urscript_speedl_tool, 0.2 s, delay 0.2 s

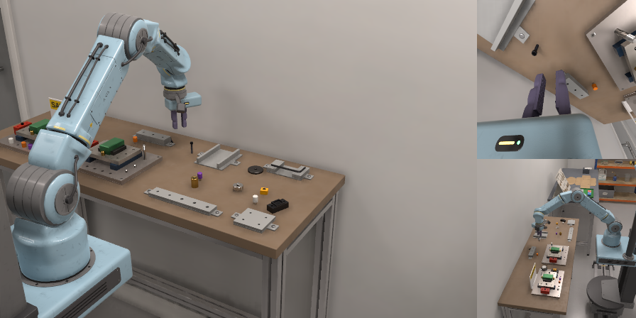R -190 643 1579, 0 100 0, -88 0 -48, 18. Base. Camera 743, 0 43 90, 100 0 0

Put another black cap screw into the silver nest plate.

speedl(in_tool([0.046, -0.035, 0.035, 0.00, 0.01, -0.81]), a=5)
rq_move(192)
set_base([0.000, 0.000, 0.00])
